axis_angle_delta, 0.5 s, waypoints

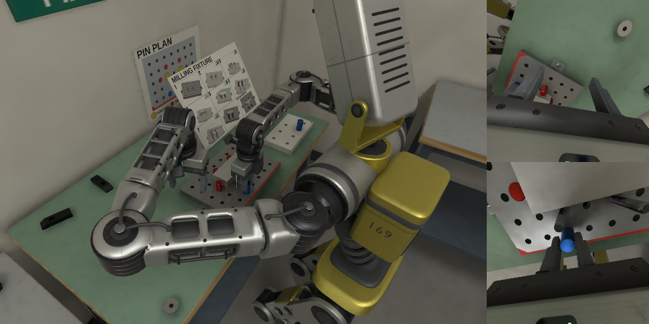R 324 45 61, 0 0 -100, 17 -99 0, 23. L 378 227 158, 0 0 -100, 86 50 0, 76. Base. Camera -83 535 740, 48 -56 -67, -74 -67 2

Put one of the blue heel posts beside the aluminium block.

right gripper: 3.8
left position: 0.0 0.0 0.0
base: 0.0 0.0 0.0
